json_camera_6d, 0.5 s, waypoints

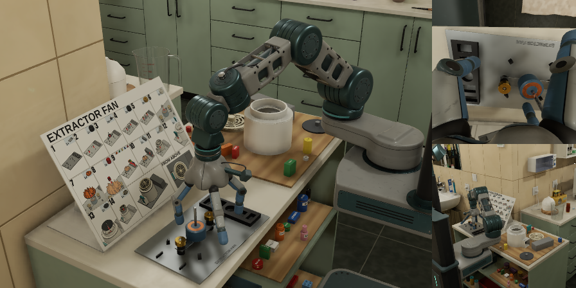R -15 165 1267, 2 88 48, -97 14 -22, 123, tips 0 -71 158, 124 0 138, 0 72 158, -124 0 138. Base. Camera 797, -1 -88 -47
{"arm": {"position": [-0.015, 0.165, 1.267], "rotation": [0.256, 0.457, -0.852, -0.967, 0.137, -0.217], "gripper": 0.123, "thumb": [0.000, -0.071, 0.158], "index": [0.124, 0.000, 0.138], "middle": [0.000, 0.072, 0.158], "ring": [-0.124, 0.000, 0.138]}, "base": [0.000, 0.000, 0.000]}

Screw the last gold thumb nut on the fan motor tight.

{"arm": {"position": [-0.015, 0.166, 1.267], "rotation": [0.277, 0.454, -0.847, -0.961, 0.148, -0.236], "gripper": 0.080, "thumb": [0.000, -0.047, 0.158], "index": [0.124, 0.000, 0.139], "middle": [0.000, 0.049, 0.158], "ring": [-0.124, 0.000, 0.138]}, "base": [0.000, 0.000, 0.000]}
